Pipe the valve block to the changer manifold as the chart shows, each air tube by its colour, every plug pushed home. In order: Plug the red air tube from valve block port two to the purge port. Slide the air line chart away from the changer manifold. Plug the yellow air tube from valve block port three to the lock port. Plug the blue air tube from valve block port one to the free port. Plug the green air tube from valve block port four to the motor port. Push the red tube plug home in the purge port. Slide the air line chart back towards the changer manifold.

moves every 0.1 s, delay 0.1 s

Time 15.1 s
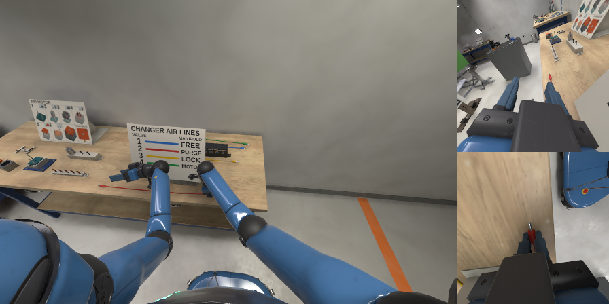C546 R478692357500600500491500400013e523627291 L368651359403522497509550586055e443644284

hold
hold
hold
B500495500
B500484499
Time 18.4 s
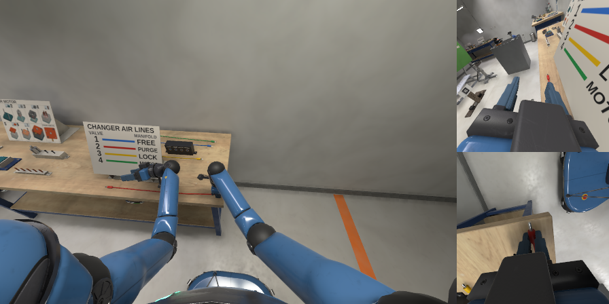C546 R494691355500600500491500400013e535636285 L385651360403522497509550586055e449645283

R544500496 L544499512
R544500496 L542500519
R544500497 L541500523
R544500497 L539500525
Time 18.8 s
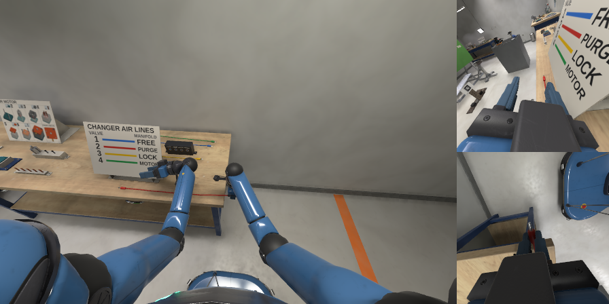C546 R514691354500600500491500400013e544642279 L404651367403522497509550586055e456642290

R544500496 L538499526
R543500496 L535499529
R536500497 L523499535
R527500498 L510500540
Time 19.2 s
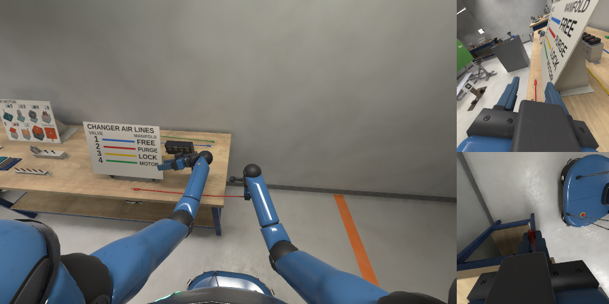C546 R533691353499600500491500400013e551644275 L420650379402522497508550586055e462632305

R515500499 L501500534
L498500524
L497501513
L498500506
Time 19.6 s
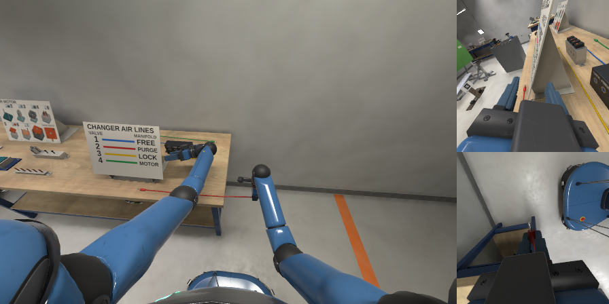C546 R539691352500600500491500400013e552645274 L421650392402522497508550586055e464619318

R500499499
hold
hold
hold
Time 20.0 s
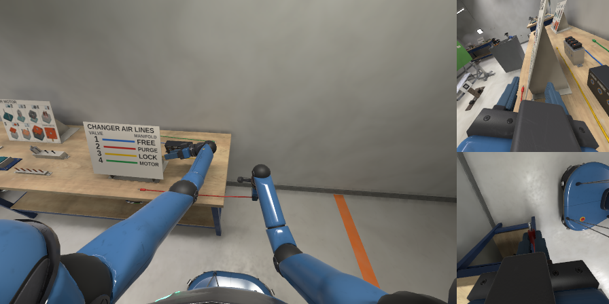C546 R538691352500600500491500400013e552645274 L421650393403522497509550586055e464618319

L488503499
L475506499500500500485
L467507499
L465507499500500500475
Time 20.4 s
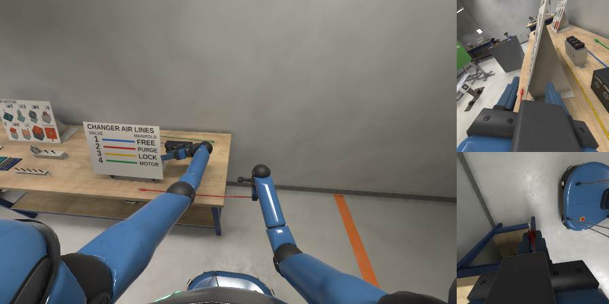C546 R538691352500600500491500400013e552645274 L412653393403522497509550586055e459620318

L470507499
L478505499
L489502500
L497500500
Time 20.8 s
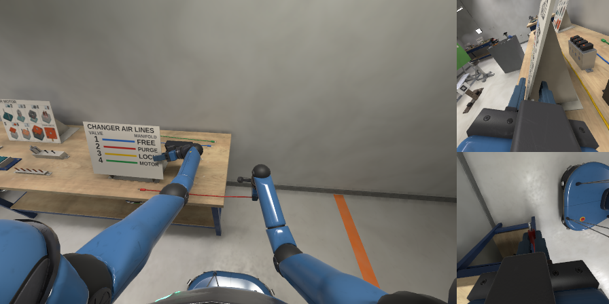C546 R539691352500600500491500400013e552645274 L402655392403522497509550586030e455621317

hold
L500500499500500500470
hold
hold
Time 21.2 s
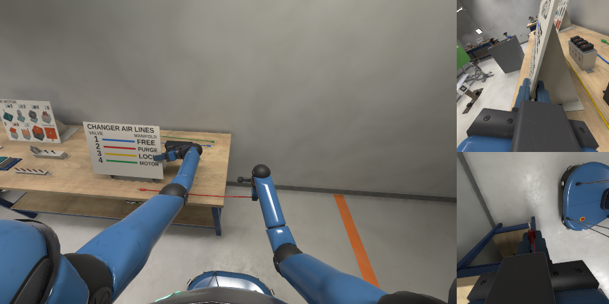C546 R538691352500600500491500400013e552645275 L402655393403522497509550586008e455621317

hold
L500501501500501499500
hold
hold
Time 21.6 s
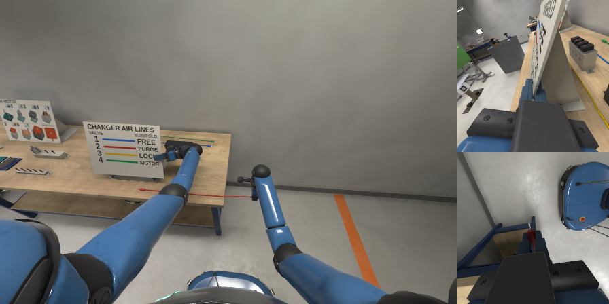C546 R538691352500600500491500400013e552645274 L402655392403522497508550586008e455621317

hold
R501500500
R502500500 B500501500
R503500500 B500503500
R504499499 B500505500
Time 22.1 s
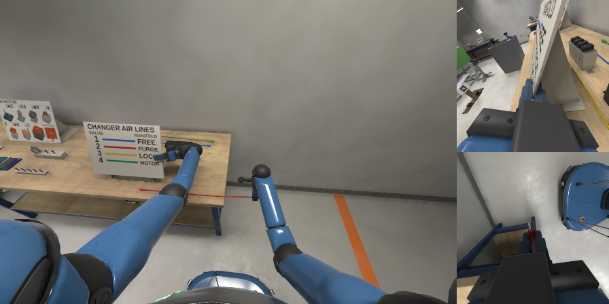C546 R539691352500600500491500400013e552645274 L402655392403522497508550586008e454621317

R505499499 B500506500
R505500499 B500506500
R507500499 B500507500
R509500499 B500509500
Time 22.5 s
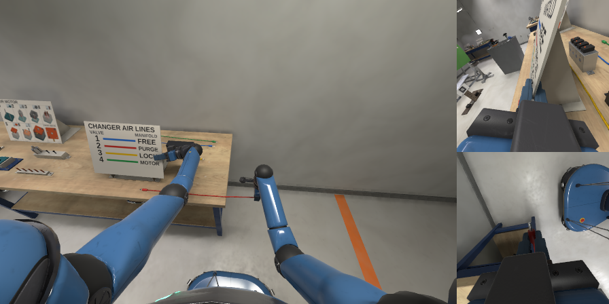C546 R542691352500600500491500400013e553645274 L402655393402522497509550586007e455622317

R510500499 B500510500
R510499499 B500511500
R510499499 B500512500
R512500499 B500513500
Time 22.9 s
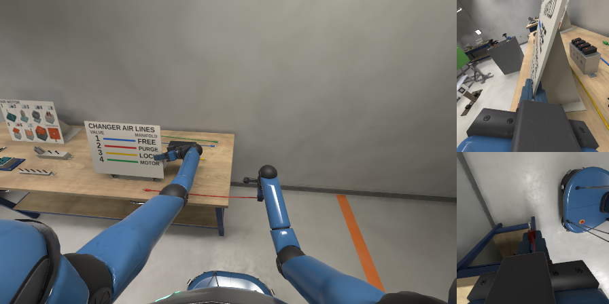C546 R547691351500600500491500400013e555645273 L402655393402522498509550586007e455622317

R513500499 B501513500
R513499499 B501514500
R514500499 B500515500
R515500499 B500515500
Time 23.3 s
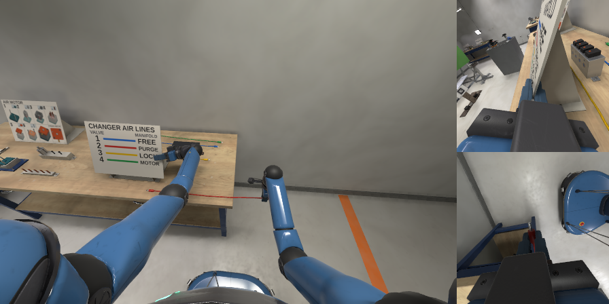C546 R553691351500600500491500400013e556646272 L402655393402522497509550586007e454622317

R515499498 B500515500
R515499498 B500516500
R516500498 B500517500
R516500498 B500517500
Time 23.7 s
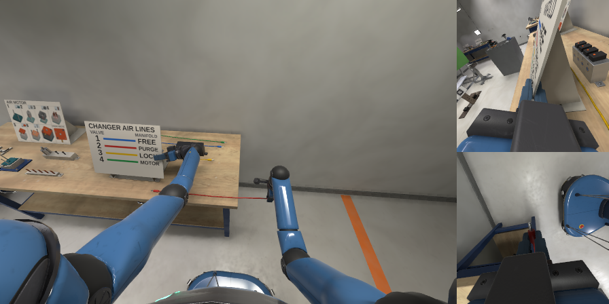C546 R560691350500600500491500400013e559646271 L402655393402522498509550586007e454622317

R516500498 B500517500
R516500499 B500517500
R516500499 B500516500
R516499499 B500516499
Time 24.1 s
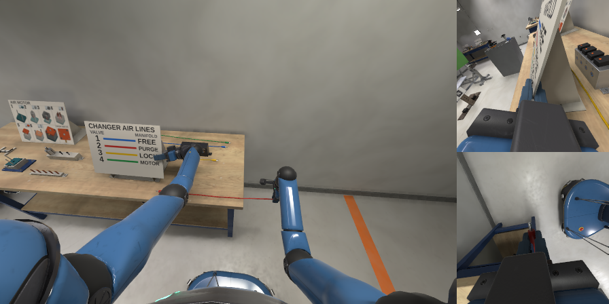C546 R567691349500600500491500400013e561646271 L402655393402522498509550586007e455622317

R516499498 B501516500
R515500498 B501516500
R515500499 B500516500
R515500499 B500516500
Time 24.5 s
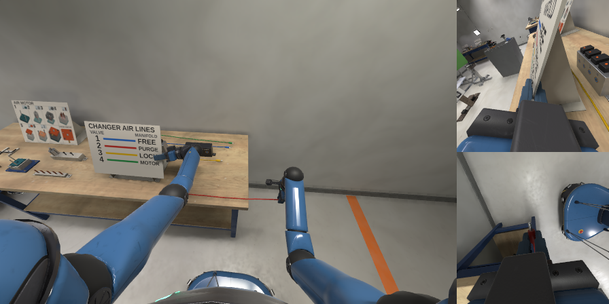C546 R574691349500600500491500400013e563646271 L402655393402522497509550586007e455622317

R514499498 B500515500
R513499498 B500513500
R513500499 B500513500
R512500499 B500512500
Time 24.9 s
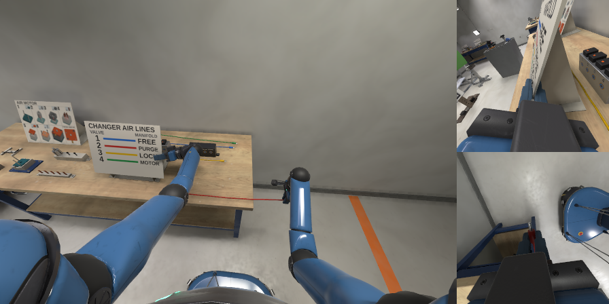C546 R580691348500600500491500400013e565646271 L402655393402522498509550586007e455622317

R511500499 B500511500
R510499499 B500510500
R509499499 B500510500
R508500499 B500509500
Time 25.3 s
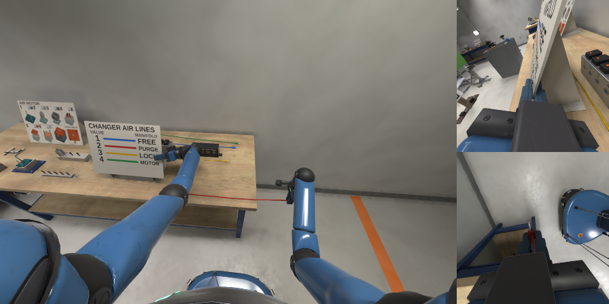C546 R585691348500600500491500400013e566646271 L402655393402522498509550586007e455622317

R506500499 B500507500
R505500500 B500506500
R505500500 B500505500
R504500500 B500504500
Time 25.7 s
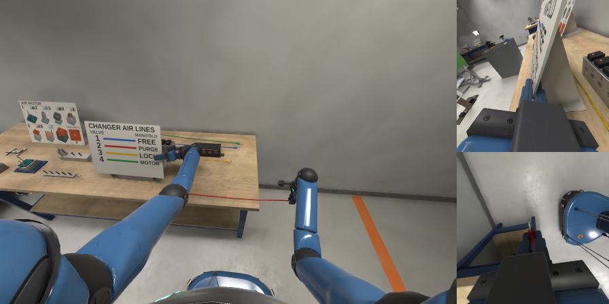C546 R587691347500600500491500400013e567646271 L402655393402522498509550586007e455622317

R502499500 B500503500
hold
hold
R500500500
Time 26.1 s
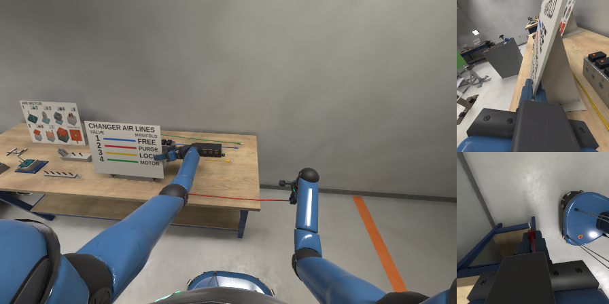C546 R588691347500600500491500400013e567646272 L402655393403522497509550586007e455622317

hold
hold
hold
L495500496500502500500
L491500492500505500500
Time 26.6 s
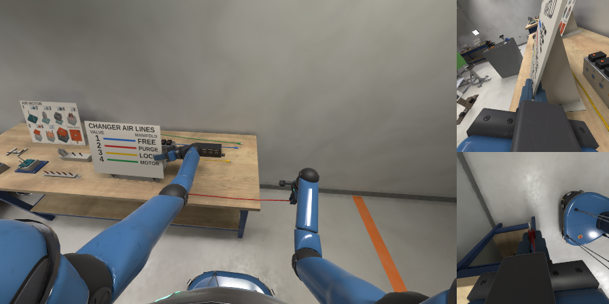C546 R588691347500600500491500400013e567646271 L401655392403522498509550586007e454624315

L486500486500508500500
L482500482500510500500
L476500478500512500500
L473500475500513500500
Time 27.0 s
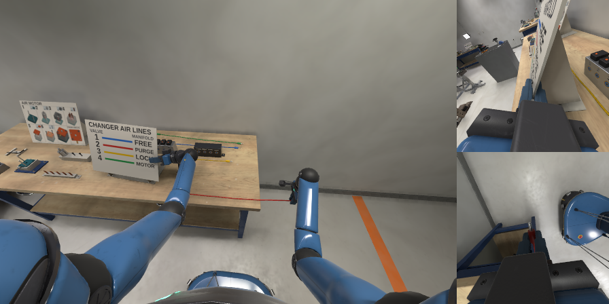C546 R588691347500600500491500400013e567646271 L395655386403522510521550584007e451638297

L471500474500513500500
L470500475500513500500
L468500477500514500500
L468500478500514500500
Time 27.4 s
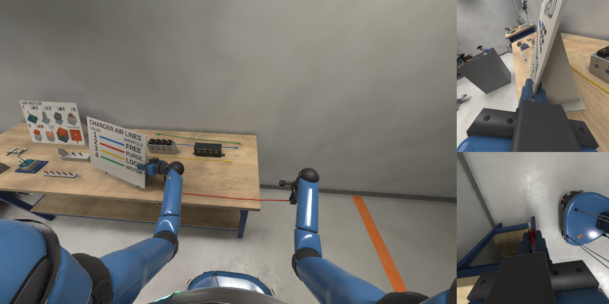C546 R588691347500600500491500400013e567646272 L382655375407522531538550578007e447648276

L468500479500513500500
L467500480500512500500
L466500481500513499500
L466500482500513499500
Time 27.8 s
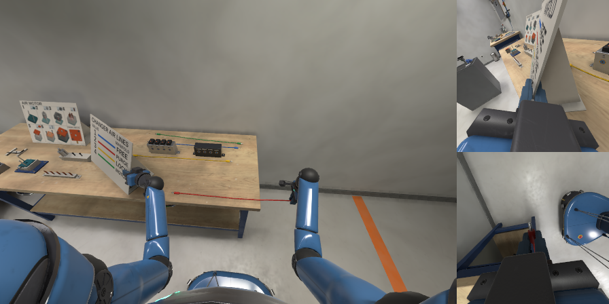C546 R588691347500600500491500400013e567646272 L368655366416522550554550568007e446651262

L467500484500512500500
L468500486500511500500
L470500488499510499500
L472500490499509499500
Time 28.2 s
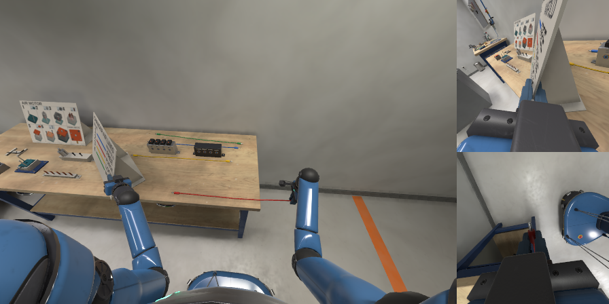C546 R588691347500600500491500400013e567646272 L354655360428522565566550556007e444651258

L473500491500509500500
L472500492500509500500
L471500492499509499500
L469500492499510499500
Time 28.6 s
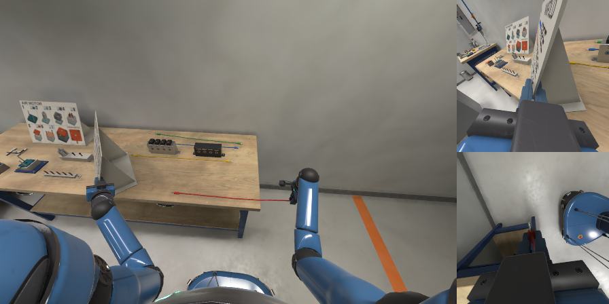C546 R588691347500600500491500400013e567646271 L342654356438522576574550546007e437650260

L466501493499512500500
L464500494500513500500
L463500495500513500500
L462500497499512500500
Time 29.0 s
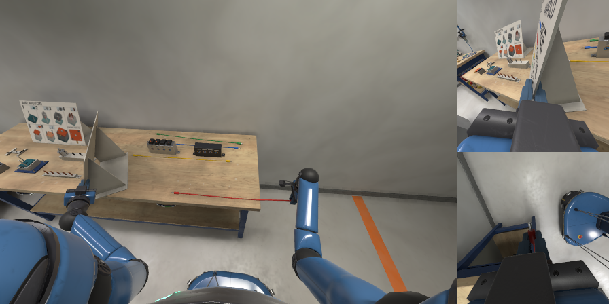C546 R588691347500600500491500400013e567646271 L327655353454522586581550530007e421645265

L462500498499512499500
L465501499499511500500
L469501499499509500500
L476501500499507500500
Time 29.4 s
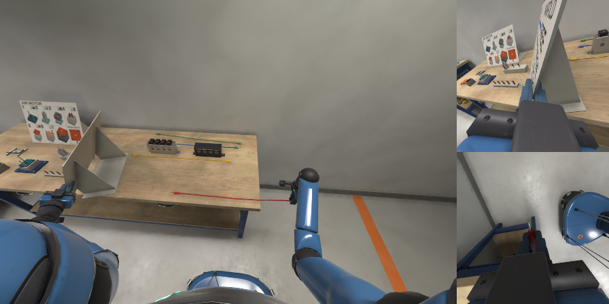C546 R588691347500600500491500400013e567646271 L312654352472521594585550514007e400633269

L482501500499505500500
L489501500499503500500
L495501500
hold
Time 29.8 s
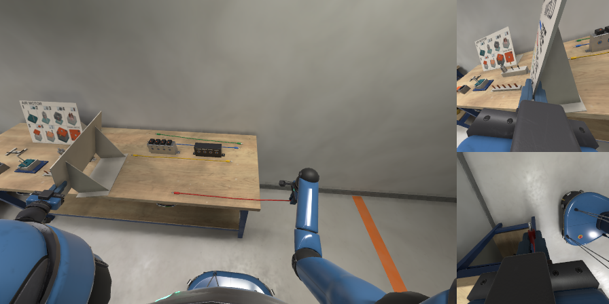C546 R588691347500600500491500400013e567646271 L305655352479521595586550507007e391625270

hold
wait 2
L500501500499499500517
hold
hold
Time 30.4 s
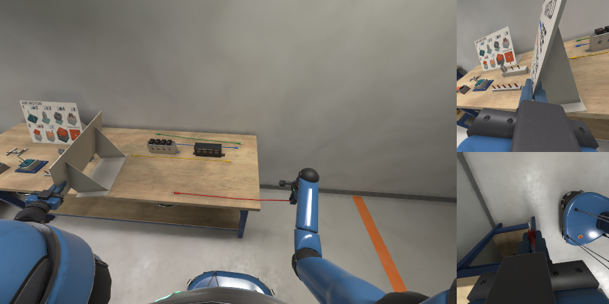C546 R588691347500600500491500400013e567646271 L305655352479522595586550508007e391626270

hold
hold
hold
hold
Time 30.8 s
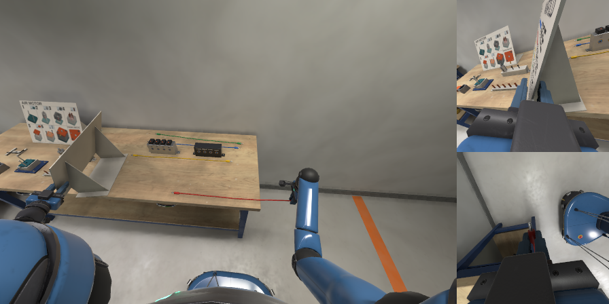C546 R588691347500600500491500400013e567646271 L305655352479522595586550508024e391626270

hold
hold
L502497487500500500507
L506494473500500499515
L511491464499498498500
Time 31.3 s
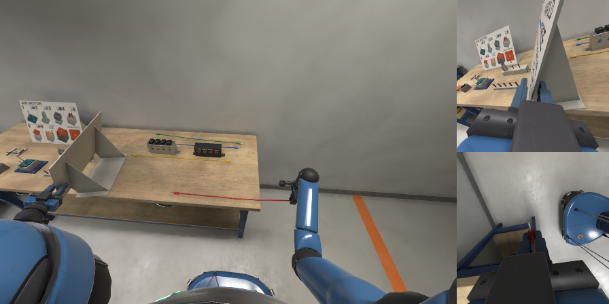C546 R588691347500600500491500400013e567646271 L306654346478523595586550508025e394629267

L515490462499495496500
L518494472498491493500
L520498485496488490500
L521500493496487489500
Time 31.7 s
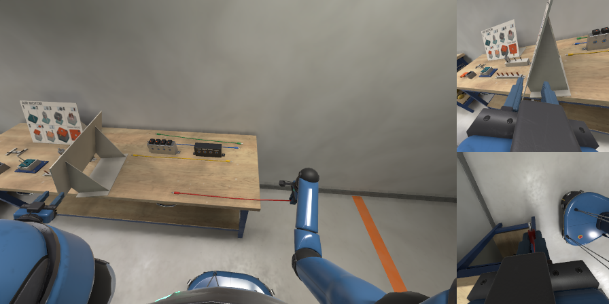C546 R588691348500600500491500400013e567646272 L314651334469529590589541517039e409640261

L522501496496486489500
L524503499496486489500
L525504502497486489497
L527505505497486489500
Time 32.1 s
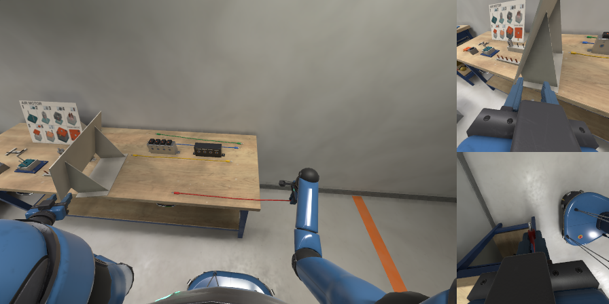C546 R588691347500600500491500400013e567646271 L324652333457541580590528534039e423646260

L528507508496486489500
L530509511496486489500
L532509512496486489500
L535510512496486488500
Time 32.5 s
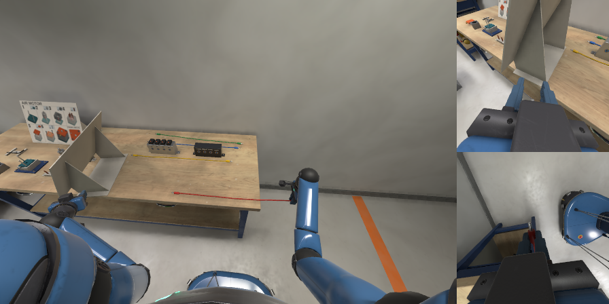C546 R588691347500600500491500400013e567646271 L337656338448553567584516552036e433649260

L538510512496486488500
L541511512496486489500
L544512512496486489497
L546512512496486489500
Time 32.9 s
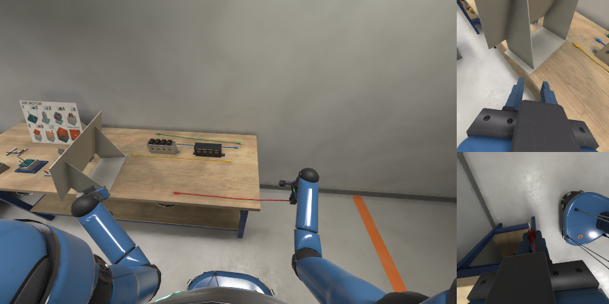C546 R588691347500600500491500400013e567646271 L355661343445566552573506569036e440650260

L547512512495486489500
L547512512495486488500
L547512512496486488500
L548513512496486488500
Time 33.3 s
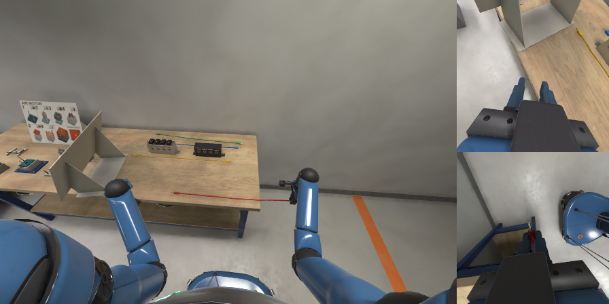C546 R588691347500600500491500400013e567646271 L376666349448578536557500582033e443650263

L548513512496486488496
L548512513496486489500
L549512513496486488500
L550511513496486488500
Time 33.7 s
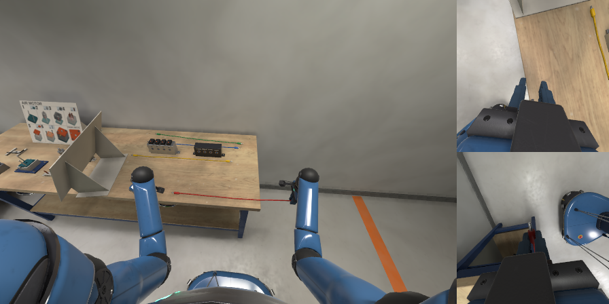C546 R588691347500600500491500400013e567646271 L397671354456587520537497593029e445649271

L549512513496486488500
L549512513496486488500
L548511512496487488497
L538508509496490491500
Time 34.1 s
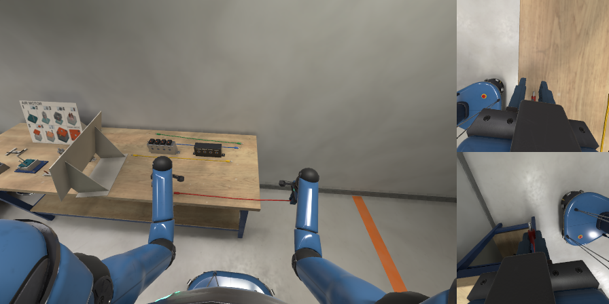C546 R588691347500600500491500400013e567646271 L419676360468594507516499599029e447646280

L526505507497493493500
L515503504499496495500
L506501502
hold
